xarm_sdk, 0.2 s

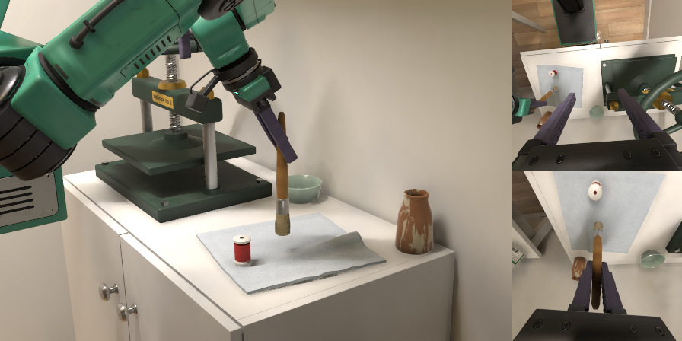R 497 -44 972, 46 -9 -88, 20 98 0, 14. L 417 173 1120, 0 0 -100, 0 100 0, 80. Camera -78 -894 1272, 50 81 -31, 85 -53 -3
right.set_servo_cartesian([496.7, -44.4, 971.7, -179.9, 28.2, 168.7])
right.set_gripper_position(146)
left.set_servo_cartesian([416.6, 173.4, 1120.0, -179.9, -0.2, 180.0])
left.set_gripper_position(850)

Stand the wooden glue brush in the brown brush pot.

right.set_servo_cartesian([514.2, -55.5, 1018.0, -179.8, 28.2, 168.7])
right.set_gripper_position(0)
left.set_servo_cartesian([416.4, 173.0, 1120.2, -180.0, -0.1, 180.0])
